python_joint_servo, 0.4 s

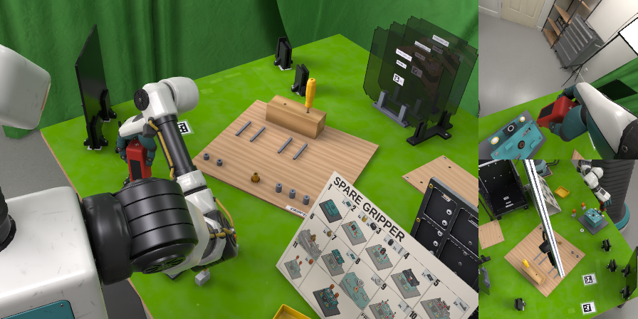R joints 25 23 103 51 -98 -32, 501 -265 275, -1 0 -100, 66 75 -1, 36, tips 13 22 124, 21 72 126, 4 74 126, -12 62 121, -28 67 109. Torso joints 457. Base. Camera -435 -99 1088, 69 -31 -66, -39 -92 3
arm.servo_j([0.444, 0.407, 1.805, 0.885, -1.715, -0.555])
arm.gripper.move(0.036)
arm.move_thumb(0.013, 0.022, 0.124)
arm.move_index(0.021, 0.072, 0.126)
arm.move_middle(0.004, 0.074, 0.126)
arm.move_ring(-0.012, 0.062, 0.121)
arm.move_little(-0.028, 0.067, 0.109)
torso.move(0.457)
base.move(0.000, 0.000, 0.000)

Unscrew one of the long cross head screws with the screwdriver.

arm.servo_j([0.438, 0.405, 1.799, 0.883, -1.709, -0.560])
arm.gripper.move(0.021)
arm.move_thumb(0.019, 0.061, 0.109)
arm.move_index(0.020, 0.048, 0.118)
arm.move_middle(0.004, 0.059, 0.121)
